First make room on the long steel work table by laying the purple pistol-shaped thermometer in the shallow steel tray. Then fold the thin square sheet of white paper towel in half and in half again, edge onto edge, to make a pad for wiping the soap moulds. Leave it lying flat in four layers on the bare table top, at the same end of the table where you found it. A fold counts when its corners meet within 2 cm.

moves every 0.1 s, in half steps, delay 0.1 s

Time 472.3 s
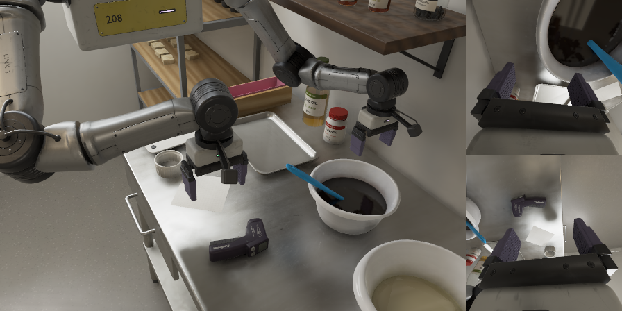C536 R489630400500600500411500455094e410597387 L591654469500600500411500455094e545624534

hold
R499500498501500498500 L495498495500498500500e504496501
R497500495504500495495 L487494488500494500500e511492505
R494502492505500489500 L470486473500486500500e518488503
R491502487509500484495 L452478456500476500500e522486496
R489502480513500477500 L437472443500470500500e525484484
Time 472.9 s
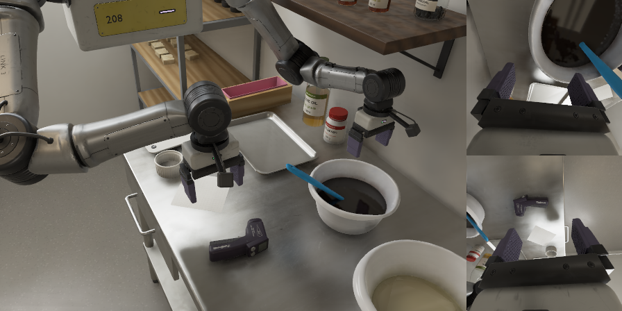C536 R488630399506600503411507455085e407598387 L587652465500600500415500448094e547623534

R486502475514500471495 L428470436500466500500e526486474
R502500501499500502500 L502500501500500500500
hold
hold
hold
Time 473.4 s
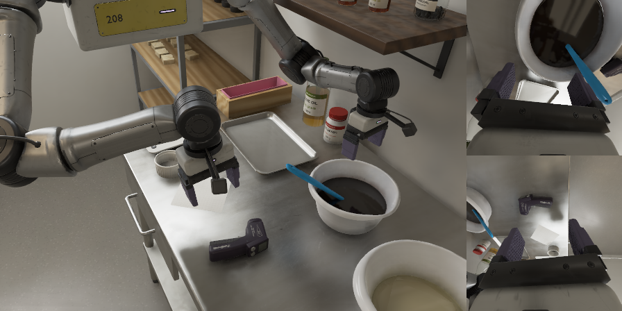C536 R488630397512599507412514455079e402599386 L582649460501600500419500441094e549622533

hold
R499500498502500494503
R494500490506500487494
R486502482513500477500
R482502474518500466488
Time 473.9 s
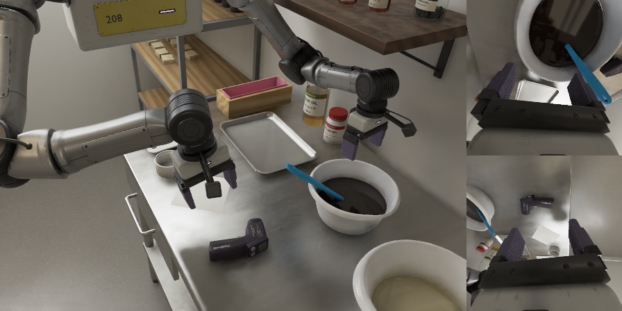C536 R487630396519598510413521456080e399599386 L582649460500600500419500441094e549622533

R479504469521500460500
R478502467523500456490
R479500465523500455500
R477500464523500455494
R477500464523500455500e445530534
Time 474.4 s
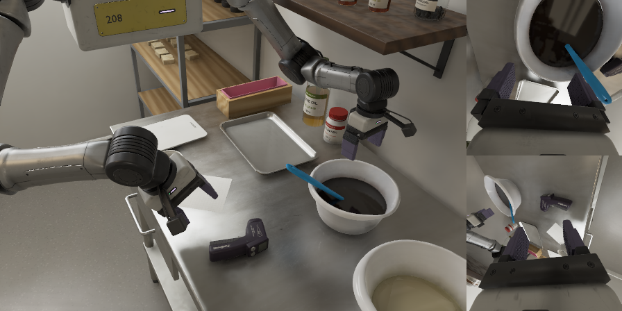C536 R481630387554579529430561464057e379605391 L582649460500600500419500441094e549622533

R477498464523500455495e456532538
R475498464523500456500e467530536
R475498464521500456494
R475498464521500454500
R474496466523500456495
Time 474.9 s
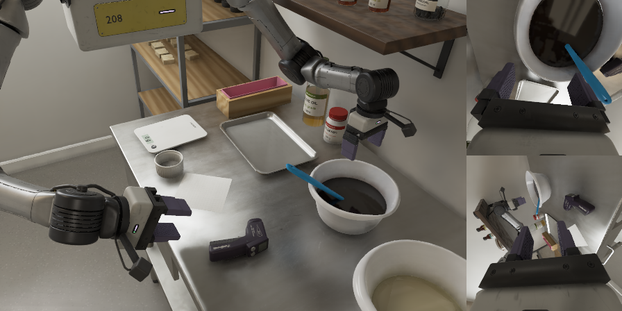C536 R474630377581542542463591481044e368613400 L582649460500600500419500441094e549622533

R479496469518500464500e516532531
R486494475514500471500e545548548
R489496480511500474500e582566571
R490498485510500480500e600560572 L501500502
R492502492508500486500e594542557
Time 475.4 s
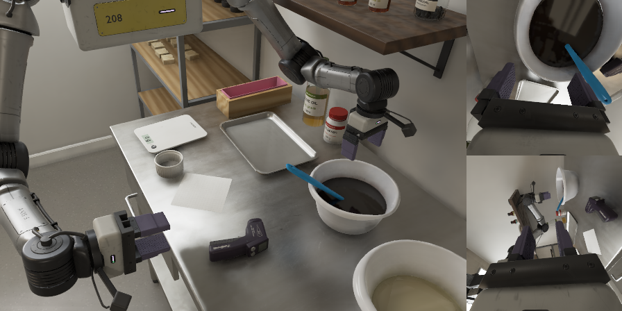C536 R469628369589509545493600495039e377625413 L582649460500600500419500441094e549621533

R495504496506500493503e559520533
hold
hold
R502498501499500502496
hold
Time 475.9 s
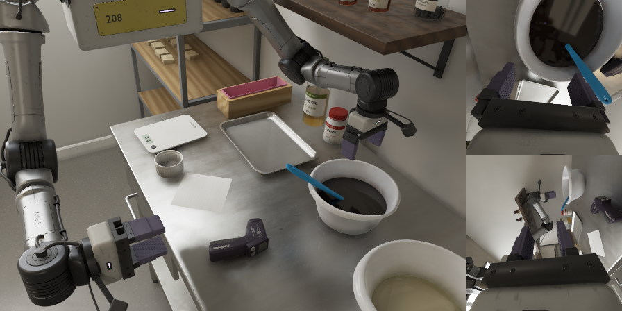C536 R468629369589503546498600499042e390631421 L582649460500600500419500441094e549621533

R500500500
R498500499500500500506
R500500500
hold
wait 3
L495500495500498500500
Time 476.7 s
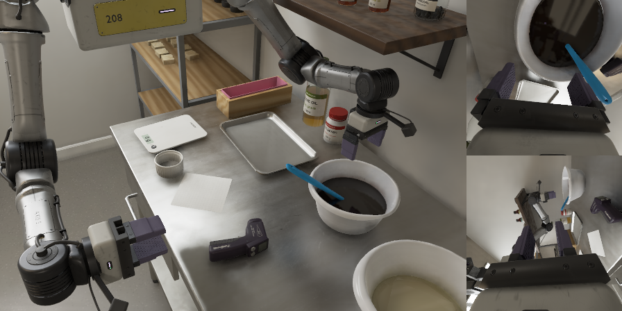C536 R468629369589503545497600498038e390631421 L582649460500600500419500441094e549621533

L490502485499494502500e502502492
L480502474497492503500e504500487
L473502463497488503500e503502480
L461504454497484503500e502504471
L453504443496482505500e502504463
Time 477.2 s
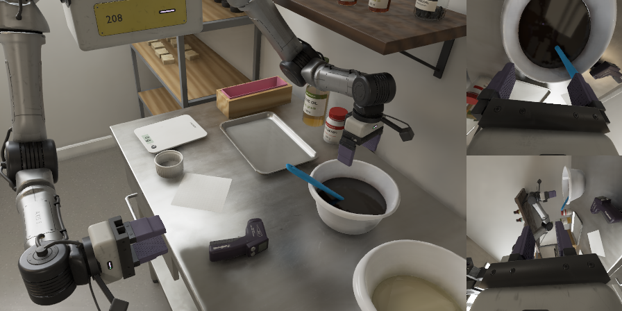C536 R468629369589503545497600499038e390631421 L577650453498600498424498435094e550622530

L445502437496478507500e502504457
L436500430498476508500e501502452
L429496428498474508500e502500449
L423494427497472510500e501498444
L417494427500470508500e502496440
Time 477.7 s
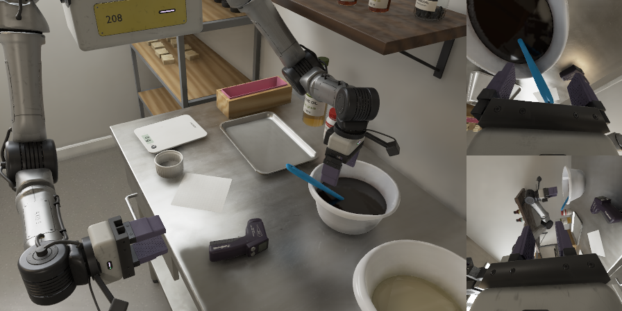C536 R468629369589503545497600498038e390631421 L559650435493600495441492420094e550622517

L412490428500468506500e503492438
L409488433502468507500e501490436
L409486439504468507500e501488436
L410486444505466505500e501484436
L412486451503466503500e501480438
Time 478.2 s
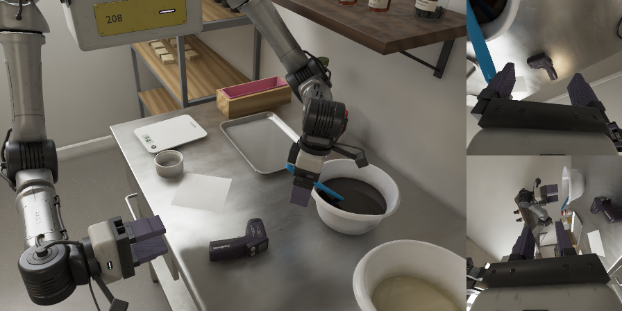C536 R468629369589503545497600499038e390631421 L537648418489599494465491407094e550620500

L414488459504468501500e500478440
L420490467506468500500e500476440
L426490473507468498500e502474442
L435492480505470497500e500474448
L444494486505472495500e498474454
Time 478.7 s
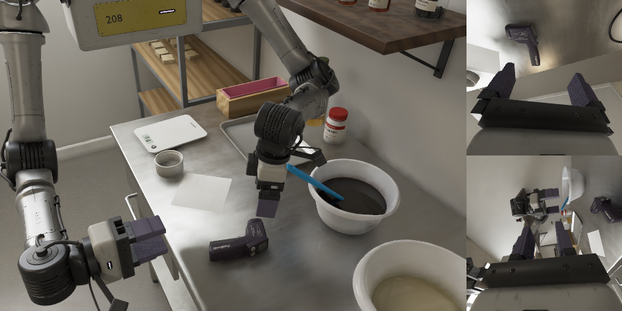C536 R468629369589503545497600498038e390631421 L513644407491600497499496400094e550614483

L451496490505472495500e500474456
L460498493504474495500e500474463
L468500495504478495500e498478468
L474500497504482495500e497480472
L480500498502486494500e500484479
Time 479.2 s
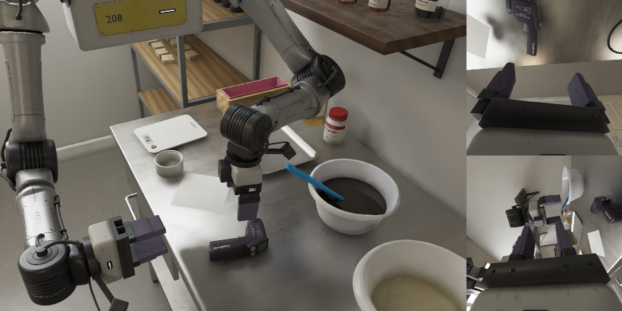C536 R468629369589503545497600498038e390631421 L501644405497600499522500403094e550607472

L485500500501490496500e500488485
L491500502501494498500e501492490
L496498501501496498500
hold
hold
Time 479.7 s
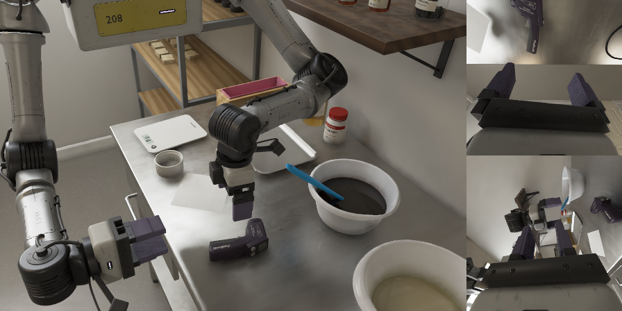C536 R468629369589503545497600498038e390631421 L498643405500600500530500404094e550604468

hold
L499514502499500502497
L498532508499500502488
L498558516
L495580519500500500478
L493596525e488532528
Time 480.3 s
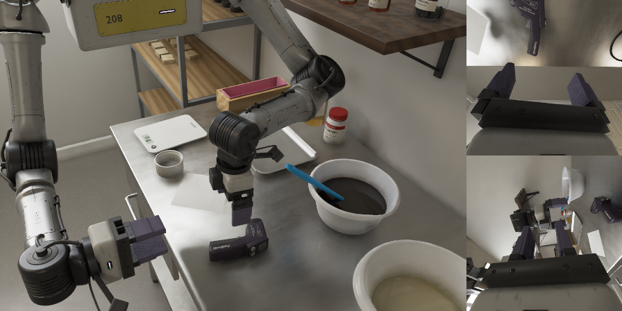C536 R468629369589503545497600498038e390631421 L498650406500600500530500404094e549607471

L492602527500500500478e486530529
L495600524e482530528
L494594521498500499493e479530523
L496580515e481524516
L497564510499500502497
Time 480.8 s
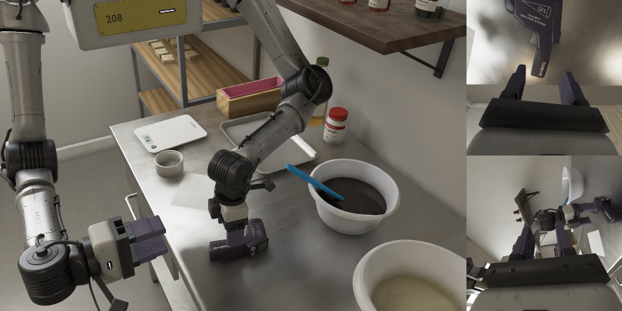C536 R468629369589503545497600498038e390631421 L496677413500600500530500405061e544616478

L499558502
L499556502
L499546502
L502534501
L501518498
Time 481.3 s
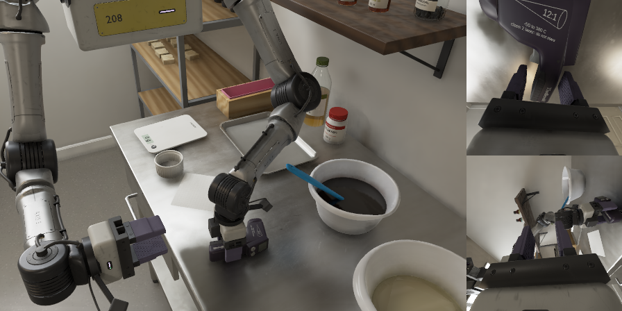C536 R468629369589503545497600498038e390631421 L496694414499600500530500404058e538621479

L499506498500500500503
L500500500
L502498501500500500463
hold
hold
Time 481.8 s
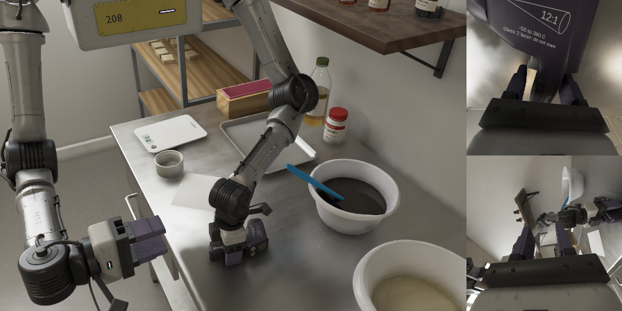C536 R468629369589503545497600498038e390631421 L496696414499600500530500405058e537621479

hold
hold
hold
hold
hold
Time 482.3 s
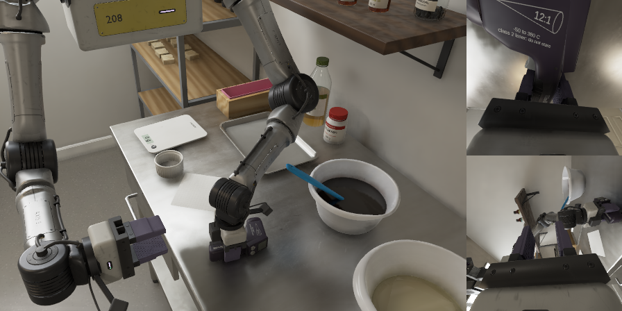C536 R468629369589503545497600498038e390631421 L496696414499600500530500405033e537621479

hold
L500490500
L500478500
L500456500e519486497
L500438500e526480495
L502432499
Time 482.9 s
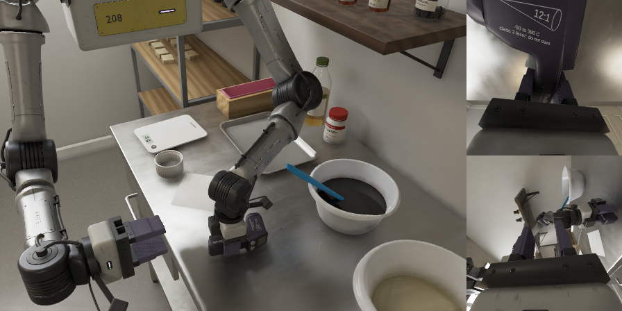C536 R468629369589503545497600499038e390631421 L496689414499600500530500405034e540620479

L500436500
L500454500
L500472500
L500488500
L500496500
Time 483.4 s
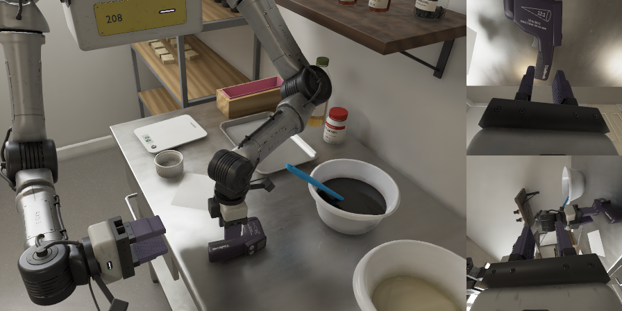C536 R468629369589503545497600498038e390631421 L496676414499600500530500404034e545616479

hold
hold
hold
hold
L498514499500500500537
